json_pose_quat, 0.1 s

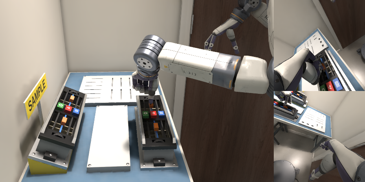R 332 41 137, -20 3 -98, 71 69 -13, 96, tips 15 -12 123, 21 106 124, 4 106 125, -13 107 122, -28 104 102. L 250 481 70, 1 0 -100, -86 51 -1, 0, tips 21 -44 80, 19 -40 121, 6 -44 75, -10 -40 66, -23 -38 60. Base. Camera -352 943 470, 74 -51 -44, -56 -83 1
{"right": {"position": [0.332, 0.041, 0.137], "rotation": [0.100, -0.393, -0.914, 0.028], "gripper": 0.096, "thumb": [0.015, -0.012, 0.123], "index": [0.021, 0.106, 0.124], "middle": [0.004, 0.106, 0.125], "ring": [-0.013, 0.107, 0.122], "little": [-0.028, 0.104, 0.102]}, "left": {"position": [0.250, 0.481, 0.070], "rotation": [0.003, -0.497, 0.868, -0.003], "gripper": 0.000, "thumb": [0.021, -0.044, 0.080], "index": [0.019, -0.040, 0.121], "middle": [0.006, -0.044, 0.075], "ring": [-0.010, -0.040, 0.066], "little": [-0.023, -0.038, 0.060]}, "base": [0.000, 0.000, 0.000]}

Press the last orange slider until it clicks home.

{"right": {"position": [0.332, 0.044, 0.138], "rotation": [0.099, -0.393, -0.914, 0.029]}, "left": {"position": [0.247, 0.482, 0.063], "rotation": [-0.001, -0.497, 0.868, -0.001], "thumb": [0.021, -0.044, 0.081], "index": [0.017, -0.053, 0.126], "ring": [-0.010, -0.040, 0.067], "little": [-0.022, -0.039, 0.061]}}
